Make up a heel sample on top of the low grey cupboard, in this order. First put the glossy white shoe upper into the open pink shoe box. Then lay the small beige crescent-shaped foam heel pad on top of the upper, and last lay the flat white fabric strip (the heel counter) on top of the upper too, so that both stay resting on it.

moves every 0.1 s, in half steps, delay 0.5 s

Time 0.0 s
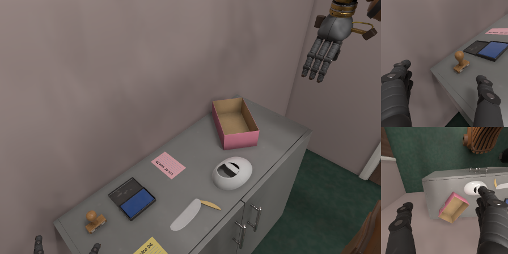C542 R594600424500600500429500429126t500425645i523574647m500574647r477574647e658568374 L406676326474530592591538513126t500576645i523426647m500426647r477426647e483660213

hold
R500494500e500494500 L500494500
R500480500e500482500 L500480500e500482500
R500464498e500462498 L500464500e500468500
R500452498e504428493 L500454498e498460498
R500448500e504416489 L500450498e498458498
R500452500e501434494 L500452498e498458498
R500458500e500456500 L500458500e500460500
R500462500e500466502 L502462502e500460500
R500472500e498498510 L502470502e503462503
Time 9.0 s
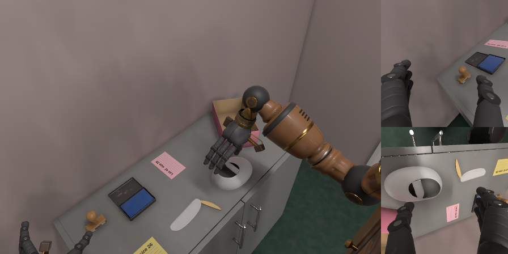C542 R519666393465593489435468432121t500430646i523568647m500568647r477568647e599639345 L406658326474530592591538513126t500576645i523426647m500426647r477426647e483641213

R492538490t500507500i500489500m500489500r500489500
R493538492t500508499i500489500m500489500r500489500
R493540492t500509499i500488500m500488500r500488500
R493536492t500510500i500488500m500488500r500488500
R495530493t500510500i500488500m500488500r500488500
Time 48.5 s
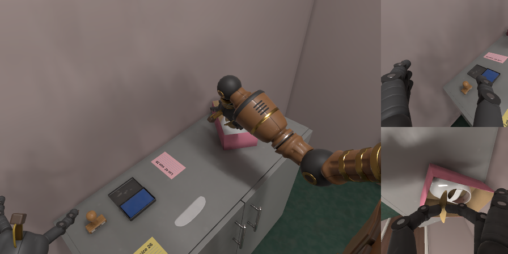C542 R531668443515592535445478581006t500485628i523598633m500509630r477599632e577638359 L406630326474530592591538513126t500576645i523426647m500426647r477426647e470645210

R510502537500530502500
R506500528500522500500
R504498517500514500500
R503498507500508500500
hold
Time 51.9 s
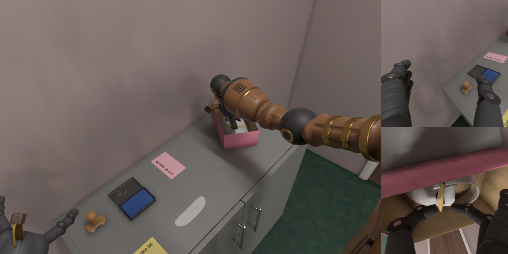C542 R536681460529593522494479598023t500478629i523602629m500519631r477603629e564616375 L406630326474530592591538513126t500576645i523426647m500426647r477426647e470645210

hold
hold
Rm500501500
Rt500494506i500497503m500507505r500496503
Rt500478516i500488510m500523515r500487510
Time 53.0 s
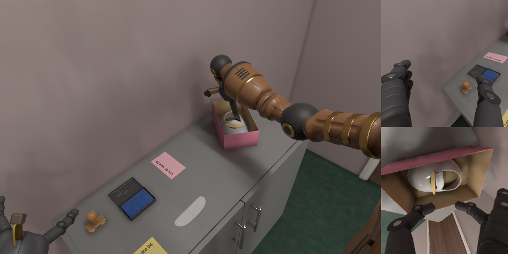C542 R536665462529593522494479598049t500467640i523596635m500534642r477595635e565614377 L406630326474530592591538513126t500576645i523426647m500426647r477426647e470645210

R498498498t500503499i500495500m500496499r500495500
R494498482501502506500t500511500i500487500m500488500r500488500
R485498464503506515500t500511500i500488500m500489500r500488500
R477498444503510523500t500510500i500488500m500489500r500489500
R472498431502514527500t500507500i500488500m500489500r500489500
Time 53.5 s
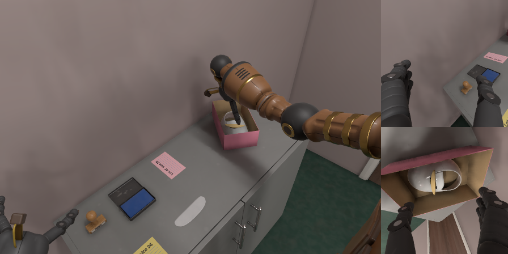C542 R536665462529593522494479598126t500426645i523574646m500574647r477575646e565614377 L406630326474530592591538513126t500576645i523426647m500426647r477426647e470645210

R468500423501514531500t500506500i500495500m500489500r500489500
R464500419503514533500t500506499i500495500m500496500r500496500
R463502414501516535500t500506499i500496500m500496500r500496500
R462502412499518534500t500499500i500498500m500499500r500499500
R458504409497518532500t500506501i500493500m500493500r500492500
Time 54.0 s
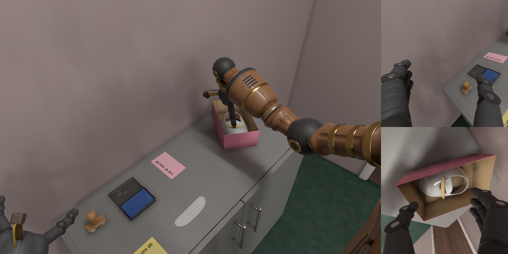C542 R532665453518596522502477597104t500438646i523559647m500560647r477560647e569623372 L406630326474530592591538513126t500576645i523426647m500426647r477426647e470645210

R457506405493518531500t500503500i500499500m500499500r500499500
R456508402490520528500t500508500i500496500m500497500r500497500
R455510404484520525500t500502499i500502500m500502500r500502500
R455514404481518520500r500502500
R457516405476518517500
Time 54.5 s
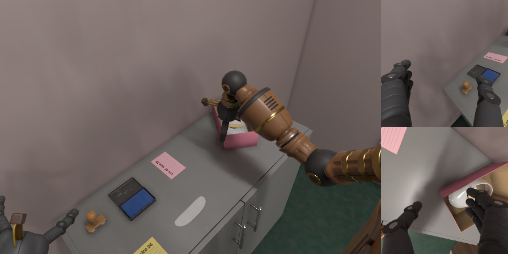C542 R521665429491597524524479595091t500443645i523552647m500551647r477551647e580639359 L406630326474530592591538513126t500576645i523426647m500426647r477426647e470645210

R457518407472518514500
R456520411469518510500
R457522413467516509500
R459522413467516509500
R462520418468514507500
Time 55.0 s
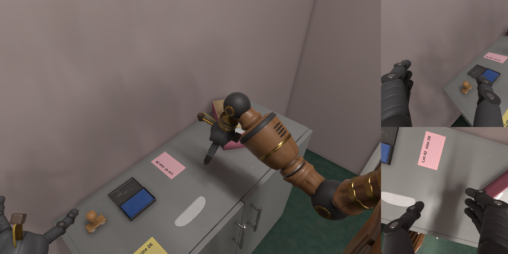C542 R508668402471595515544499590084t500448645i523550647m500550647r477550647e581649341 L406630326474530592591538513126t500576645i523426647m500426647r477426647e470645210

R465518425470512506500
R473512443478510506500
R481508463485508503500
R492506482
R497502493498500502500
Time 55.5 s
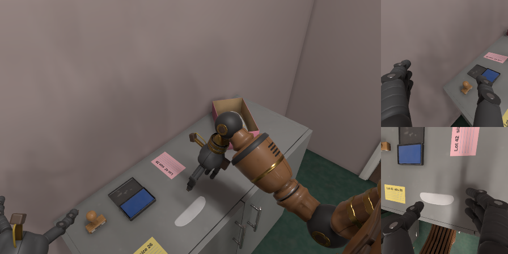C542 R496674377463592492557529577085t500448645i523550647m500550647r477550647e574652326 L406630326474530592591538513126t500576645i523426647m500426647r477426647e470645210

hold
hold
R500508502497498495500
R497516503493494492500
R495524503490490490500
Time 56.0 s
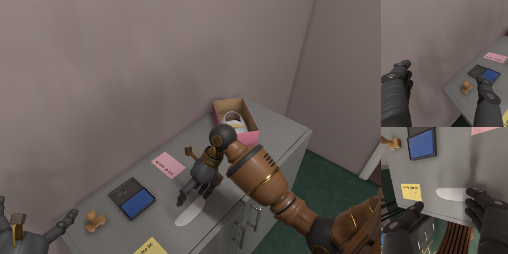C542 R491677365459589481561542567085t500448645i523550647m500550647r477550647e571653318 L406630326474530592591538513126t500576645i523426647m500426647r477426647e470645210

R495528505488490487500
R495526503490492490500
R498522502493494492500
R500522502497496495500
R500522500
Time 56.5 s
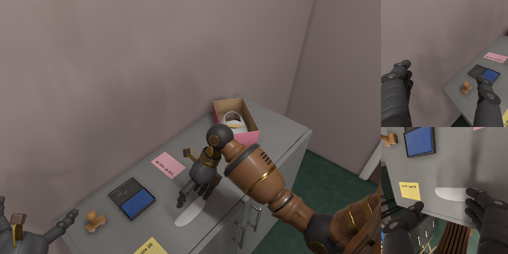C542 R490679365463590477561542567085t500448645i523550647m500550647r477550647e570652320 L406630326474530592591538513126t500576645i523426647m500426647r477426647e470645210

R500522500
R500518500
R500510500
hold
hold
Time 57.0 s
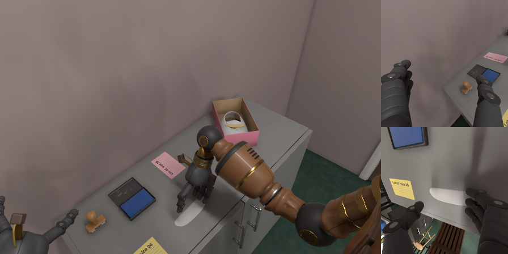C542 R490687366472591468560542568085t500448645i523550647m500550647r477550647e566650326 L406630326474530592591538513126t500576645i523426647m500426647r477426647e470645210

Rm500502500
R504504501
R515504514
R530504531r500502500
R542504544m500503500
R549504549m500504500r500503500
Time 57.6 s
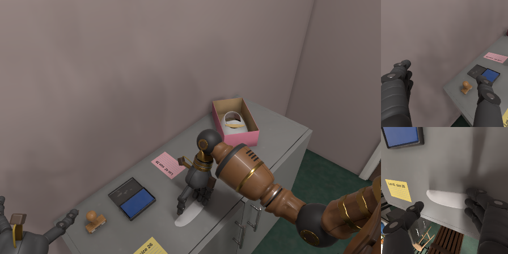C542 R489689366472591469560542568084t500448645i523550647m500549647r477550647e567650325 L406630326474530592591538513126t500576645i523426647m500426647r477426647e470645210

R550504552
R547504549
R539504539m500505499r500504499
R529502529
R515496516500500500500i500501500
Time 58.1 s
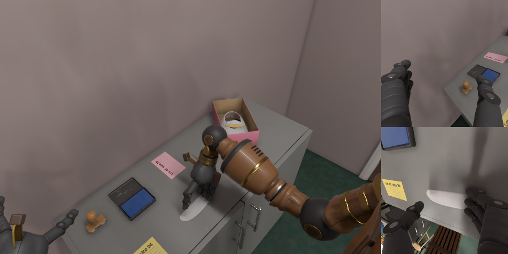C542 R495690372472591469560542568083t500448645i523550647m500549647r477549647e571650330 L406630326474530592591538513126t500576645i523426647m500426647r477426647e470645210

R505488503504500499500m500504500r500503500
R498484498513500495500m500501500r500500501
R497486495520500492500m500498501r500498501
R497486493527502489500
R497486493532502486500
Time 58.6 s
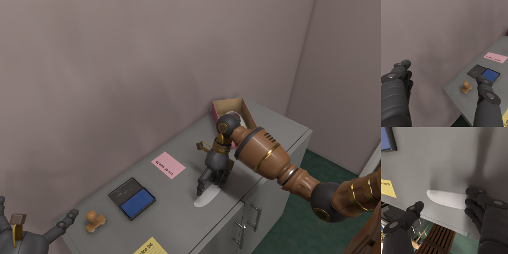C542 R506690384472591469560542568084t500448645i523550647m500550646r477550646e581649340 L406630326474530592591538513126t500576645i523426647m500426647r477426647e470645210

R495486493532502486500
R495488493527502487500m500499500
R497490495521502490500
R500494498516502493500
hold
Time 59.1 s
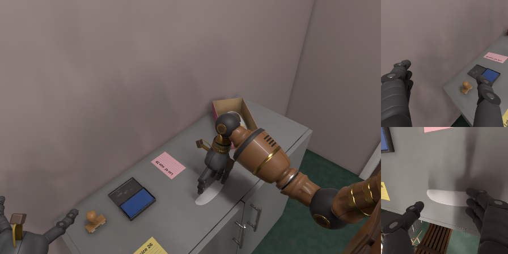C542 R506686384477596483562528573086t500448645i523551647m500552647r477551647e578651334 L406630326474530592591538513126t500576645i523426647m500426647r477426647e470645210

R500498500
hold
hold
R502510500497502493500
R502520502493502486500
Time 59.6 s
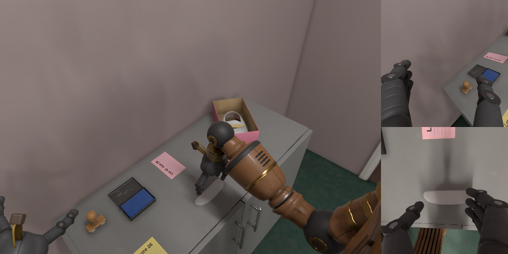C542 R505684383487599506565504576085t500448645i523551647m500551647r477551647e571652321 L406630326474530592591538513126t500576645i523426647m500426647r477426647e470645210

R502526502491502484500
R502528502493504486500
R502528500495502493500
R502524500498500498500
R502524500
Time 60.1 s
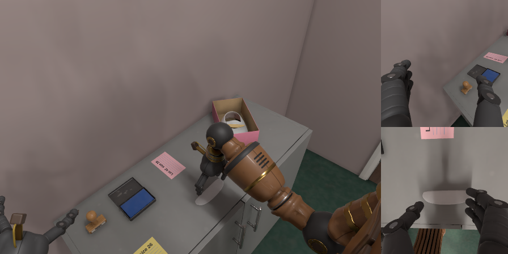C542 R506684383489599506566503575085t500448645i523551647m500551647r477551647e570652321 L406630326474530592591538513126t500576645i523426647m500426647r477426647e470645210

R502522500
R500514500
hold
R500504500498500500500
hold
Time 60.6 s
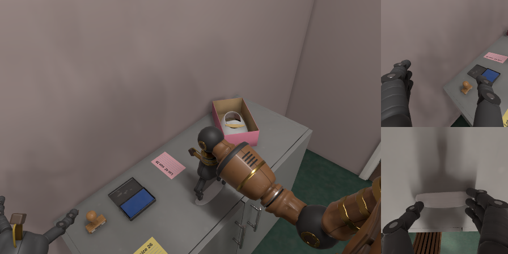C542 R506692384499600500567500574085t500448645i523551647m500551647r477551647e567650324 L406630326474530592591538513126t500576645i523426647m500426647r477426647e470645210

hold
Rt500504500i500496500m500496500r500496500
Rt500512500i500488500m500488500r500488500
Rm500488500
Ri500488500m500487500r500488500
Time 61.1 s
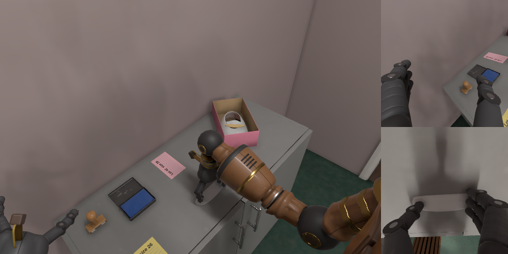C542 R506695384500600501568500574085t500448645i523551647m500551647r477551647e567650324 L406630326474530592591538513126t500576645i523426647m500426647r477426647e470645210

Rt500506500i500488500m500488500r500488500
Rt500505500i500488500m500488500r500488500
Rt500509500i500488500m500488500r500488500
Rt500512500i500490500m500488500r500488500
Rt500512500i500495500m500490500r500495500
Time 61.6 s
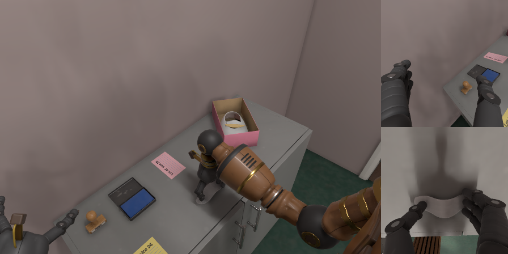C542 R506695384500600500568500574070t500456645i523541647m500543646r477542647e567650324 L406630326474530592591538513126t500576645i523426647m500426647r477426647e470645210

Rt500512500i500496500m500495500r500495500
Rt500505500m500496500
Rt500506500
Rt500503499m500499500
Rt500507498i500497499m500497499r500496499
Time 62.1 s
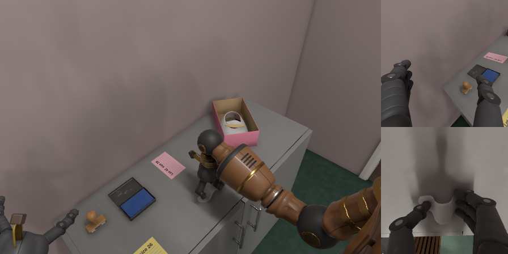C542 R506695384500600500567500574046t500465645i523526647m500528646r477527647e567650325 L406630326474530592591538513126t500576645i523426647m500426647r477426647e470645210

Rt500511497i500494499m500495499r500494499
Rt500511497m500494499
Ri500495499r500495499
Rt500504500m500496500
Rt500501501i500498500
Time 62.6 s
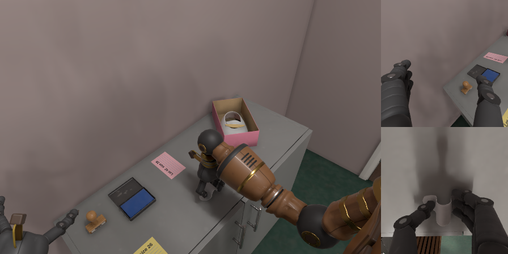C542 R506695384500600500568500574035t500472645i523523647m500524646r477524647e567650325 L406630326474530592591538513126t500576645i523426647m500426647r477426647e470645210

Rt500498502i500500501m500499501
Rr500499501
R500500498t500498501
R500492498t500498501
R500482500
R501472504
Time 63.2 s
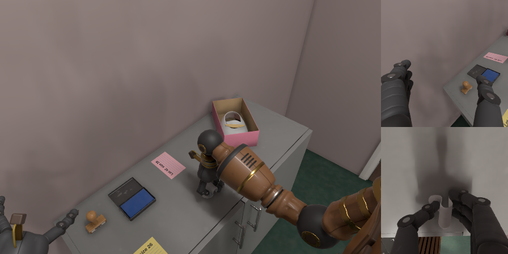C542 R506695384500600500568500574020t500481643i523516646m500519646r477518645e567650325 L406630326474530592591538513126t500576645i523426647m500426647r477426647e470645210

R503466507
R504460511
R505454513
R506458511
R505470507
R501486504
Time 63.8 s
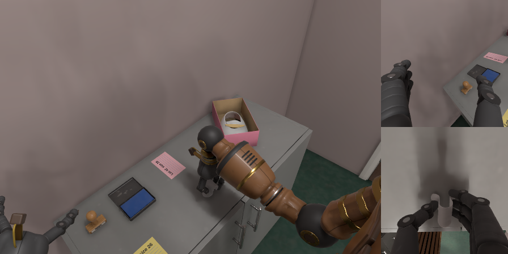C542 R506690384500600500567500574022t500479645i523517646m500519646r477517646e567650325 L406630326474530592591538513126t500576645i523426647m500426647r477426647e470645210

hold
hold
R505488513506496501500
R512476531513492505500t500499500
R517464547519488508500
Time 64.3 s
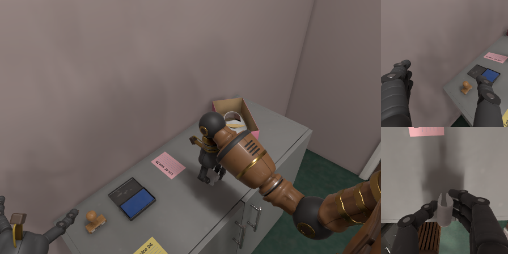C542 R508680387499600500567500574022t500479645i523517646m500519646r477517646e566649329 L406630326474530592591538513126t500576645i523426647m500426647r477426647e470645210

R520456558523484509500
R524452567525482509500
R525452573525482507500
R528458580523480505500
R528466586520476504500
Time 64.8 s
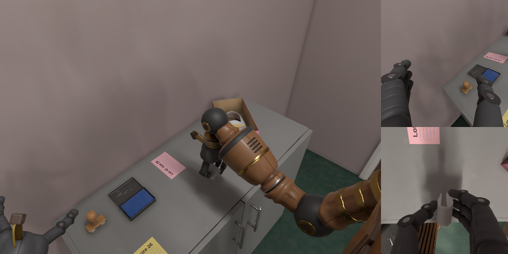C542 R509677392497600506564497576023t500479645i523517646m500519646r477517646e567649331 L406630326474530592591538513126t500576645i523426647m500426647r477426647e470645210

R529474592513474499500
R531484595507476495500
R531490595504476493500
R531496595503474488500
R530502597501474488500
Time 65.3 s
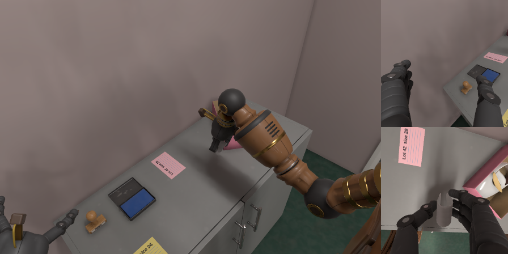C542 R516664413487595527550483585023t500478645i523517646m500519646r477517646e577648341 L406630326474530592591538513126t500576645i523426647m500426647r477426647e470645210

R530506597497476485500
R529506594495476485500
R527508594497476485500
R525508585497478485500
R523506575499482485500
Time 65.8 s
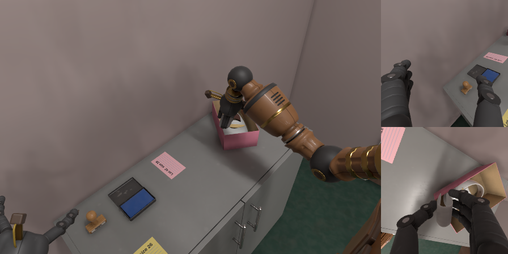C542 R524661439487595528526476594023t500478645i523517646m500519646r477517646e585638361 L406630326474530592591538513126t500576645i523426647m500426647r477426647e470645210

R518504557500486490500
R512502537499490494500
R506500520501494496500
hold
hold
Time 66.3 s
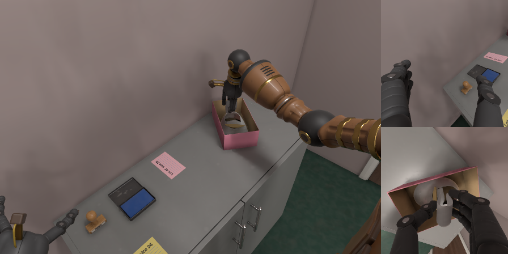C542 R532664465495598521501479598023t500478645i523517646m500519646r477517646e578620377 L406630326474530592591538513126t500576645i523426647m500426647r477426647e470645210

hold
hold
R500514500
R500526498
R502534498
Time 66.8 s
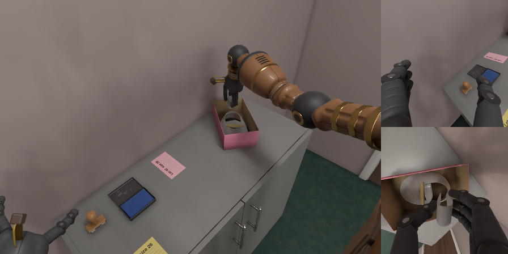C542 R534664472498598521494479598023t500478645i523517646m500519646r477517646e573609383 L406630326474530592591538513126t500576645i523426647m500426647r477426647e470645210

R502538500
R502532500
R502522498
R500510498500500500500t500498500i500504500m500503500r500504500
R500502500t500492500i500510500m500509500r500510500
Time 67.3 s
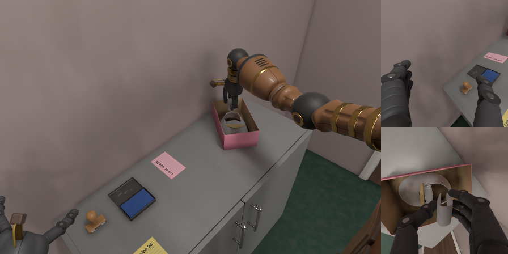C542 R534668472498598521494479598023t500478645i523517646m500519646r477517646e572610382 L406630326474530592591538513126t500576645i523426647m500426647r477426647e470645210

R504498499t500489500i500514500m500513500r500514500
R505496497t500489500i500512500r500512500
R498498498
R494500501t500497500
R493500503
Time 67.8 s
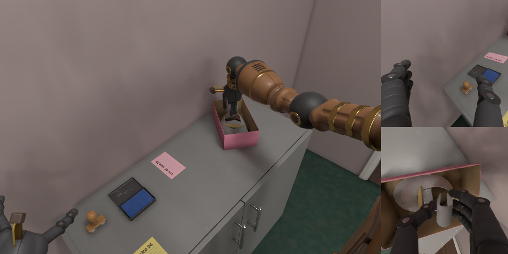C542 R534675472499598521494479598026t500477645i523519646m500520646r477519646e571609383 L405630326474531592591538513126t500576645i523426647m500426647r477426647e470645210

Rt500496500i500505500m500504500r500504500
R502500498t500488500i500513500m500512500r500512500
R506504499t500488500m500512500r500512500
R506506501i500509500r500509500
R502508500 L500500502
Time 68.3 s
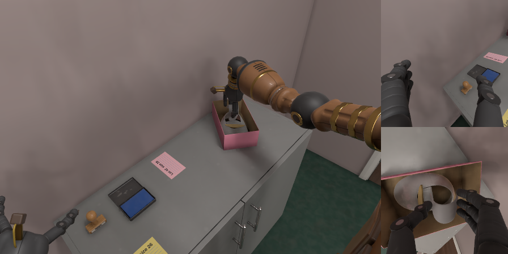C542 R534675472498598521494479598049t500466645i523532646m500532646r477532647e572609382 L406630326474530592591538513126t500576645i523426647m500426647r477426647e470645209

R500506498
R500502498
hold
R500500500
hold
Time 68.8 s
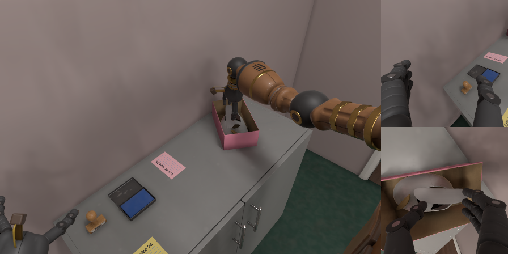C542 R534676472498598521494479598072t500455645i523544647m500544647r477544647e571608383 L406630326474530592591538513126t500576645i523426647m500426647r477426647e470645210

hold
R500498500
hold
hold
L502500500
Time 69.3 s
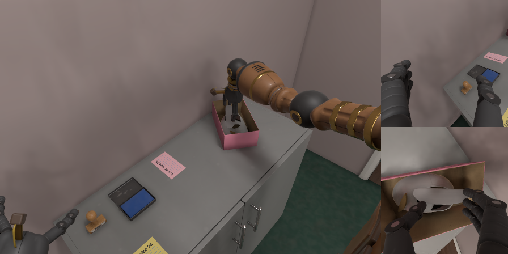C542 R535677472498598521494479598074t500454645i523545647m500545646r477545647e571608383 L406630326474530592591538513126t500576645i523426647m500426647r477426647e470645210

R503490497t500492500i500508500m500508500r500508500
R504474491t500487500i500513500m500513500r500513500
R508460483
R511450476502500500500
R513446468505500503500 L500498500
R514448462509500504500
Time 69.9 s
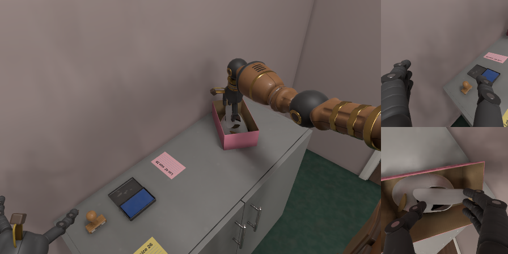C542 R535677472498598521494479598074t500454645i523545647m500545646r477545647e571608383 L406630326474530592591538513126t500576645i523426647m500426647r477426647e470645210

R517450459511500504500
R518454455511500504500
R518454455511500504500
R515460460509500504500
R513470470507500504500 L501498496
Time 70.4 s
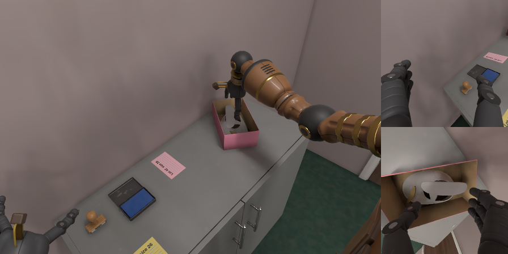C542 R537666467497597524494476597098t500442645i523558647m500557647r477557647e579619379 L406630326474530592591538513126t500576645i523426647m500426647r477426647e470645210

R506484483503500503500 L500500498
R501494494
R502500500 L499500504
R502500502500500500500
R502498500
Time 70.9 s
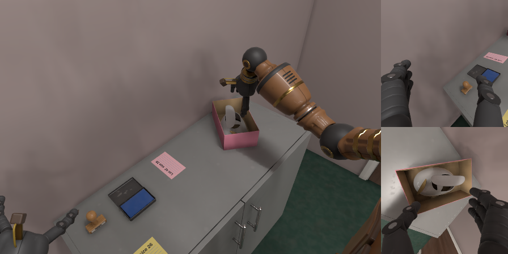C542 R541653455493593535495465593099t500441645i523558647m500557647r477558647e594630372 L406630326474530592591538513126t500576645i523426647m500426647r477426647e470645210

R500500500500496498500t500510500i500491500m500491500r500492500
R499504504501490496500t500514500i500488500m500488500r500488500
R496510509499482494500t500512500i500488500m500488500r500488500
R493514513500476492500i500488500m500488500r500488500
R493516515500470492500i500488500m500488500r500488500
